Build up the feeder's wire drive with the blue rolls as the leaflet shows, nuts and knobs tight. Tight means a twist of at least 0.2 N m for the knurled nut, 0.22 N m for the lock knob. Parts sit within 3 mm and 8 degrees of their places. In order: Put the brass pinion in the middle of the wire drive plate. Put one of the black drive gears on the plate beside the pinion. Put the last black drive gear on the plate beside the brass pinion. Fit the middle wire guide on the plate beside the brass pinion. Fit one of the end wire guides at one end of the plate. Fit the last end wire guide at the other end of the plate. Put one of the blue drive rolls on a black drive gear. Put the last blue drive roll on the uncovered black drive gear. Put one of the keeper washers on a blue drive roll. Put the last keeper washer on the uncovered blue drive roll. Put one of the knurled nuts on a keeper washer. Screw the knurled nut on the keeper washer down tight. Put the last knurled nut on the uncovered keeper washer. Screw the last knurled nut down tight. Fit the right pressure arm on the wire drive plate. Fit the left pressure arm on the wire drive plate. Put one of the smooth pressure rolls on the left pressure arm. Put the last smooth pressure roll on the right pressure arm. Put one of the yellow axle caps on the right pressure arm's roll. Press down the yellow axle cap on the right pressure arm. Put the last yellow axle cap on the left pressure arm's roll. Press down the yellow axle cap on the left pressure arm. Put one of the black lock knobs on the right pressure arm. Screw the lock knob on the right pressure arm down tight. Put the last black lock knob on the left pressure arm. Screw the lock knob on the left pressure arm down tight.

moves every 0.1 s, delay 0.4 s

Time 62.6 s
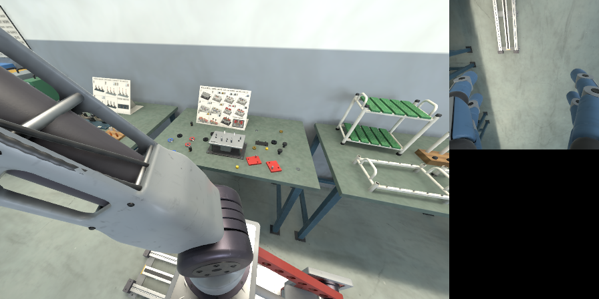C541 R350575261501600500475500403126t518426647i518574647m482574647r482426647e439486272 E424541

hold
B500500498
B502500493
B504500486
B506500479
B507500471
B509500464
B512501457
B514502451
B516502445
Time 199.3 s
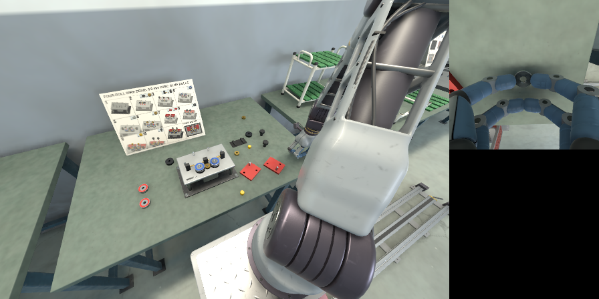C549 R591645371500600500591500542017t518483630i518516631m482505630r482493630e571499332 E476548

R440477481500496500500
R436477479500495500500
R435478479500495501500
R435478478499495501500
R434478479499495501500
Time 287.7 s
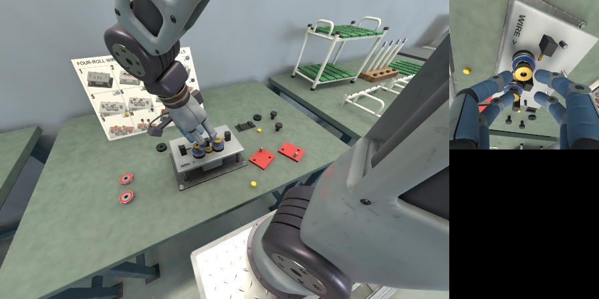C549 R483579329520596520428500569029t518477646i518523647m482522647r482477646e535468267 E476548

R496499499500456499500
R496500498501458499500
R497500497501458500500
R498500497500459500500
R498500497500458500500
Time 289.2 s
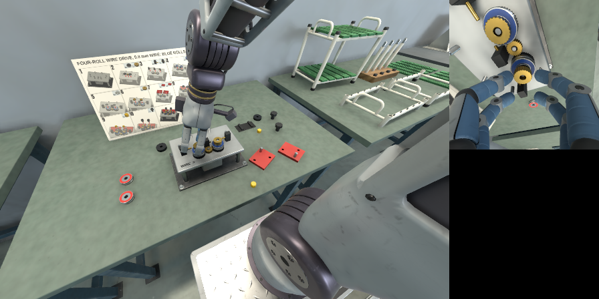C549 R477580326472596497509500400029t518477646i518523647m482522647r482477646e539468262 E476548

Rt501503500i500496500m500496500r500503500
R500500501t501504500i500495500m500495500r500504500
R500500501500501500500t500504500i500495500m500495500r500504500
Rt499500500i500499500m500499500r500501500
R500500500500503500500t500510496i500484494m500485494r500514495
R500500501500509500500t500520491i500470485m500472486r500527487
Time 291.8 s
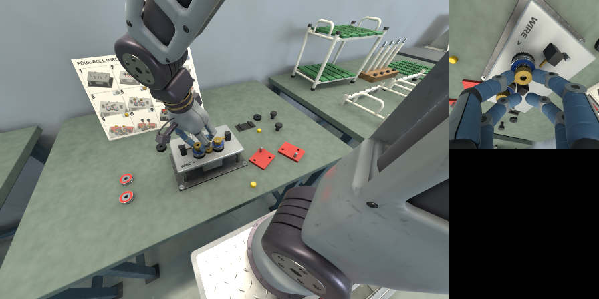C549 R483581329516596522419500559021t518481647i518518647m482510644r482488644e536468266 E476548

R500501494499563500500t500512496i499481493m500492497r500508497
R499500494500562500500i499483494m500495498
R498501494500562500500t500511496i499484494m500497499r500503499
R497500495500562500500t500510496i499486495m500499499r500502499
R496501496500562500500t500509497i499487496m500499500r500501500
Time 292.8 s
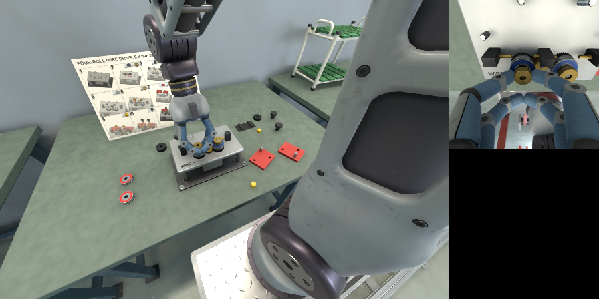C549 R482581323510596474594500535020t518481647i518517646m482506643r482492643e526469278 E476548

R496500503500555500500i499485494m500495498r500505498
R497500503500544501500i499485495
R498500502500528501500t500511496i499486495m500497499r500503499
R499500501500513500500t501510496i498487495m500499499r500502499
Rt501507498i498492497m500503501r500497501
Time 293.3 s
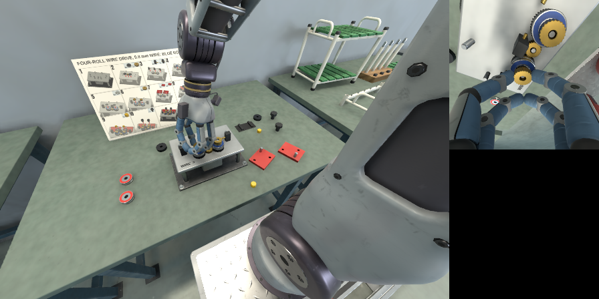C549 R478581323482596479576500434020t518481647i518517646m482506643r482492643e532468272 E476548

Rt500504499i498495499m500506503r500494502
Ri498495499
Rt500504499i499496499m500502501r500498501
Rt500501499i500498499m500498498r500502499
Rt501500500i500500499m500497498r500503499
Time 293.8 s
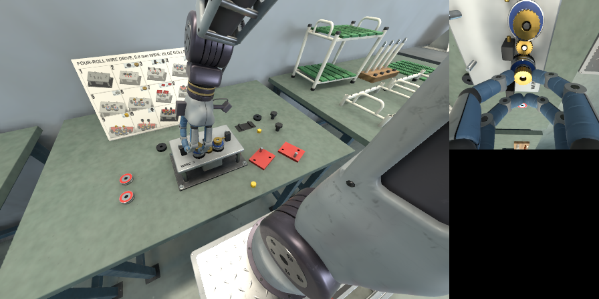C549 R477581324476596486549500413020t519481647i518517646m482507643r482491643e535468267 E476548

Rt500499500r500502499
R500500500500498500500i500501500m500500499
R501498499500494500500t500499500i500501500m500501500r500499500
R501497499500487500500t500497500i500504500m500504500r500497500
R502496498500474500500t500497500r500496500
R503496498500461500500m500504500r500496500
R504496497500448500500m500508502r500493501
R506497498500441499500t500501500m500509503r500493502
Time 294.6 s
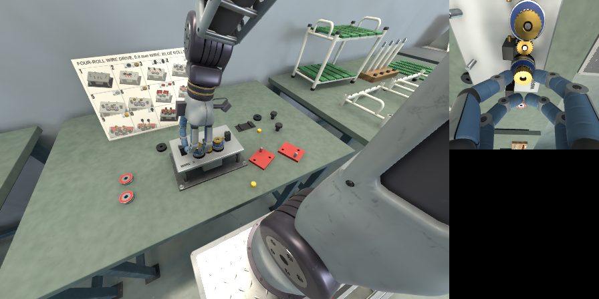C549 R477581324476596485551500414024t518479647i518519646m482508643r482490644e535468267 E476548

R506499499500437499500m500508502r500493502
R506500500500436500500m500505502
R506500501500436500500m500503501r500497501
R506500503500437500500
R504499504500437500500
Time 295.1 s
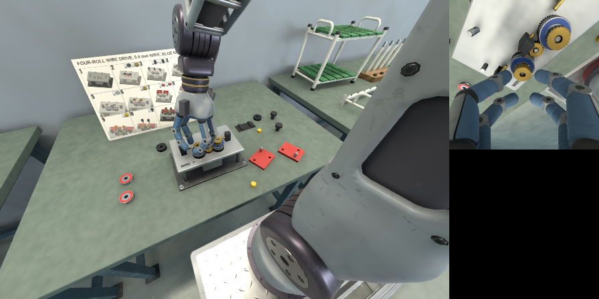C549 R479579323489596474591500460031t519476647i518523646m482515644r482483644e531469273 E476548

R503500505500437499500m500501500
R502500505501437499500
R502500506501437500500
R500499506500436500500
R499499506500436500500
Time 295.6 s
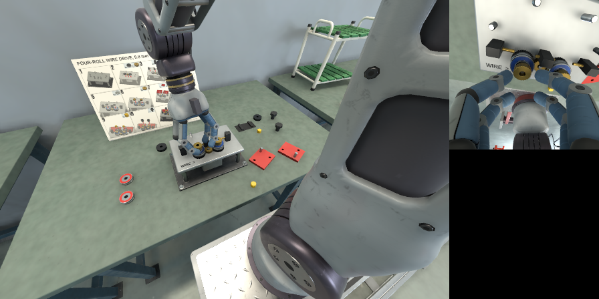C549 R483579324517596478578500563030t519477647i518523646m482522646r482478646e526469277 E476548

R497500505500437500500
R496499505501437500500
R494500504501437500500
R495499503501438500500
R495500501500443499500
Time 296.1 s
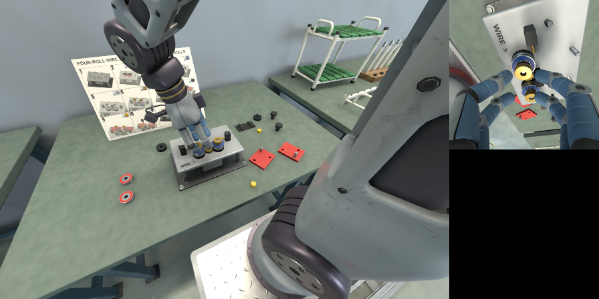C549 R484579328527596509468500595030t519477647i518523646m482523646r482477646e530468271 E476548

R495499501500447499500
R495500500500452500500
R496499499501455500500
R496500498501457500500
R497500498500457500500
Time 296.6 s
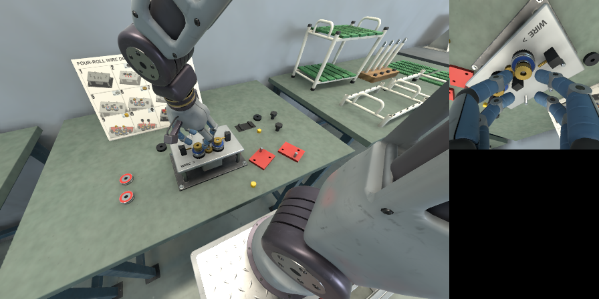C549 R481579330505596528402500518030t519477647i518523646m482523646r482477646e540468262 E476548

R498501497500458500500
R497500497500459500500
R498500497501458499500
R498502497501457499500
R499503495500456499500
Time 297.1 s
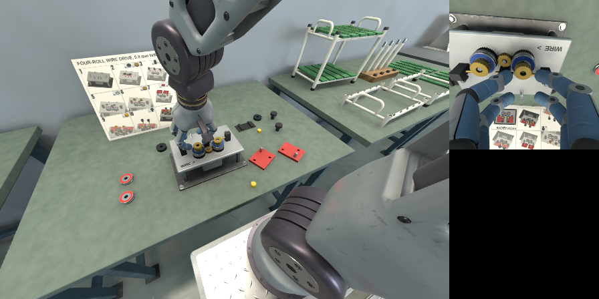C549 R478578329486596524414500450030t519477647i518523646m482523646r482477646e545469257 E476548

R499504496500458500500
R500505497500462500500
R500505498500472500500
R500503498500486500500
hold
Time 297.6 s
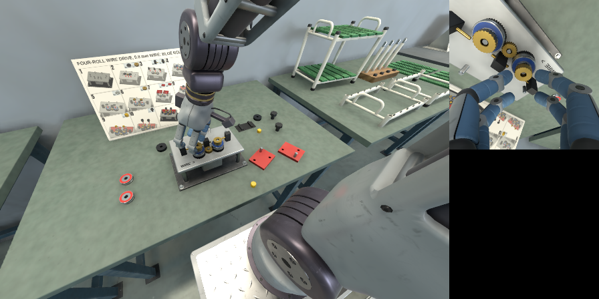C549 R477579327473596507476500403030t519477647i518523646m482523646r482477646e542469259 E476548

hold
hold
Rt500504499i500497500m500497500r500503500
Rt500506499i500496500m500495500r500504500
Ri500496500r500504500
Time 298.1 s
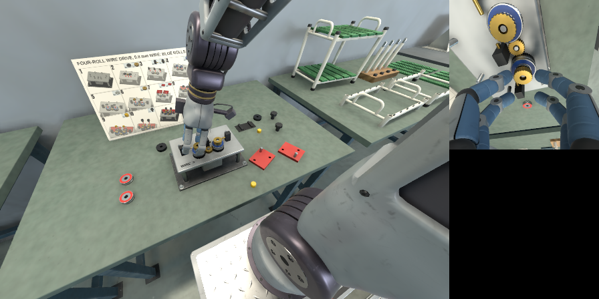C549 R477581325472596496515500401030t519477647i518523646m482523646r482477646e538468263 E476548

Rt500499500i500496500m500496500r500504500
R500500500500501500500t500507498i500490497m500490497r500510497
R500500500500503500500t500517493i500478490m500479490r500522490
R500500501500510500500t500525489i500469484m500471484r500529484
R500500501500518500500t500522490i500471485m500481489r500519489
R500500503500529500500t500521491i500472487m500485493r500514493
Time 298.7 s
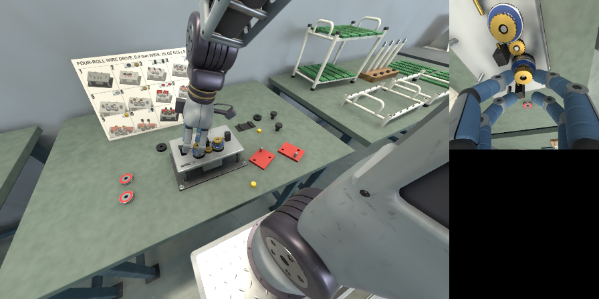C549 R477581326472596496515500401023t519479647i518519647m482518646r482482646e538468263 E476548

R500500504500539500500t500520492i500474488m500487494r500513494
R501499504500543500500t500518492i500476489m500488495r500511495
R501499503500542501500t500516493i500477490m500490496r500510496
R501500503500541501500t500514494i500480492m500493497r500507497
R502500503500540501500t500514495i500482493m500494498r500506498
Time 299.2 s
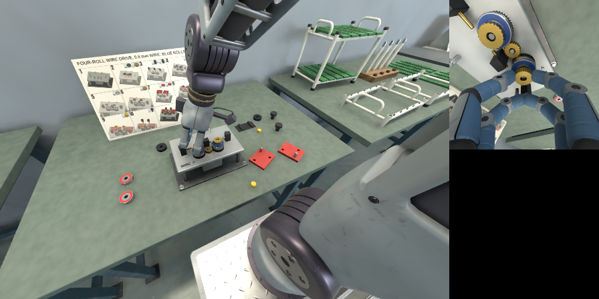C549 R477581326472596502491500400019t519482646i518517645m482505641r482495641e540468261 E476548

R502500503499540500500t500513496i500483494m500495498r500505498
R503500503499541500500t500512496i500484494m500496498r500504498
R503500502500542500500i500485495m500497499r500503499
R503500502500544501500t500510497i500487496m500499500r500501500
R504500502500545501500t500508497i500489496m500501500r500499500
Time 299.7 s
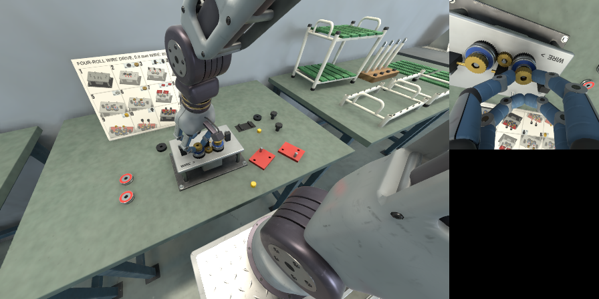C549 R478581329482596522424500435019t519482646i518518646m482506642r482494642e544469258 E476548

R505501501499549501500t500507498i500491497m500503501r500498501
R505501499499553500500t500506497i500492497m500504501r500497501
R505501498499558500500t500506498i500492498r500497501
R505501497500561500500
R505501496500562500500t500509497i500488496m500496499r500503499
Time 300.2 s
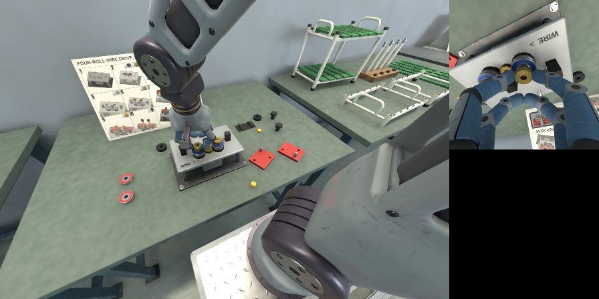C549 R481581330501596528400500504020t519482647i518518646m482507643r482493643e541468262 E476548

R504501495500563500500t500512496i500484494m500493497r500507497
R503501495500563500500t500511496
R502501494500563500500m500496499r500504499
R501501494499562500500t500510497i500486496m500499500r500501500
R500501494499562501500t500509497i500487496
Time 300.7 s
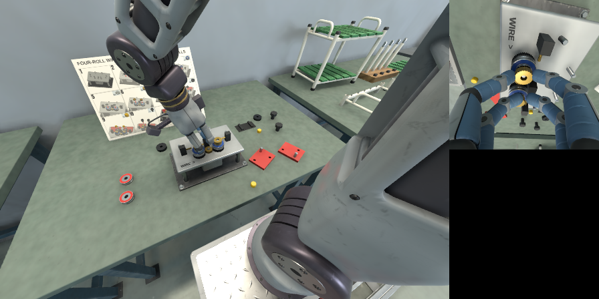C549 R484581328524596514450500587020t519482646i518519647m482509643r482491643e531468270 E476548

R498501495500563501500t500508497i500489496m500501500r500499500
R497501495500563500500t500508498i500491497m500502501r500498501
R496501496499563500500t500507498i500492498m500503501r500497501
R496501497499562500500m500502501r500498501
R495501498500562500500
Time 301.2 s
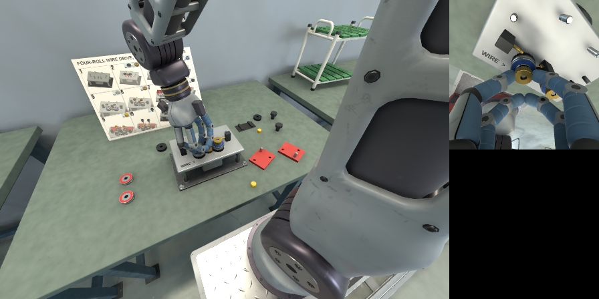C549 R484581325525596488544500590020t519482647i518518646m482507643r482493643e525469277 E476548

R495501499500563500500i500493498
R495501501500563501500m500501500r500499500
R495501502500563501500t500507498i500494499
R496500502500555500500m500502501r500498501
R497500502500544500500i500494498
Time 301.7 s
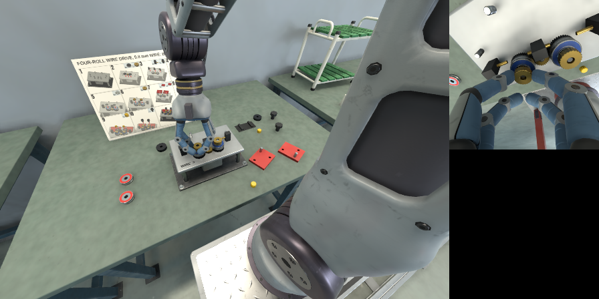C549 R480581323499596472600500493021t518481647i518518646m482510644r482490644e528469277 E476548

R499501502500528500500m500501500r500499500
R500501501500514501500
Rt500506498i500495498m500501500r500499500
Rt500507497i500494498m500500501r500500501
Rt500508497i500493498m500498500r500502500
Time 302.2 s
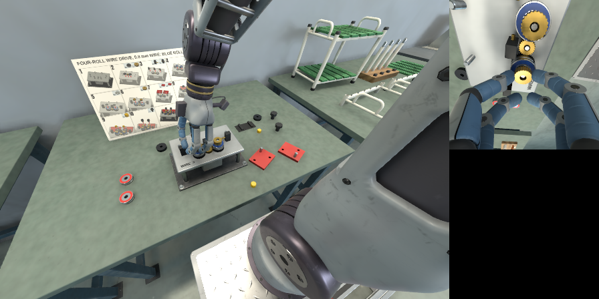C549 R477581324477596484555500417021t518481647i518518647m482511645r482489645e534468269 E476548

Rt500506498i500494498m500498499r500502499
Rt500502500i500498500m500500499r500500499
Rt500499500i500501500m500502500r500498500
R500500499500499500500
R500500499500498500500t500499500i500501500m500503501r500497501
R500498499500494500500t500499500i500502500
R501497499500487500500t500497500i500504500m500504500r500496500
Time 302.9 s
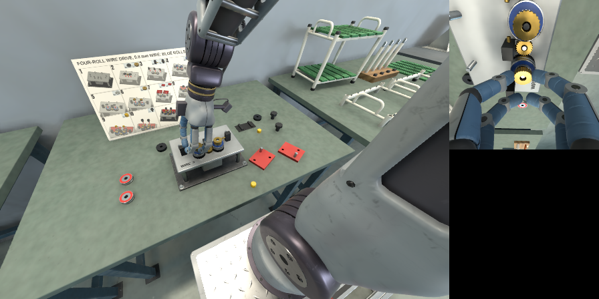C549 R477581324475596486549500413021t518480647i518518646m482510644r482490644e535468267 E476548

R502496499500474499500t500496500m500504500r500496500
R503496498500461499500t500497500
R504496498500448500500t500500499m500505501r500495501
R506497497500441500500t500502499m500505501r500495501
R506499499500437500500m500505501r500495501
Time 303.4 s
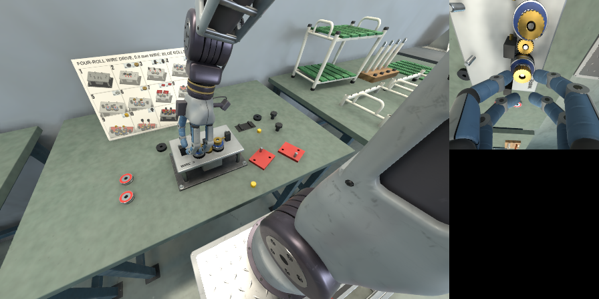C549 R478580324477596483560500420028t518477647i518521647m482515645r482485645e535468268 E476548

R506500500500436499500
R506501502500436499500m500502501r500498501
R506500502500437500500
R504500504500437500500
R504500505500437500500
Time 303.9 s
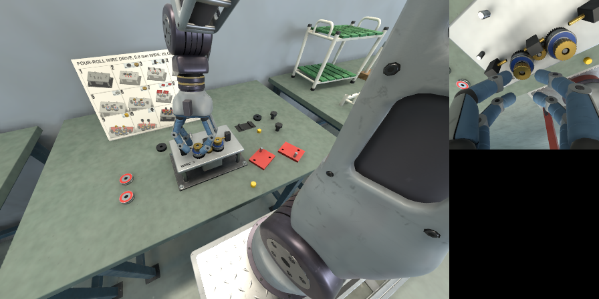C549 R481579322500596472600500502030t518476647i518523647m482521646r482479646e530469275 E476548

R502500506501437500500
R502500506501437500500
R499500506501436499500
R498500506500436499500
R497499505500437500500
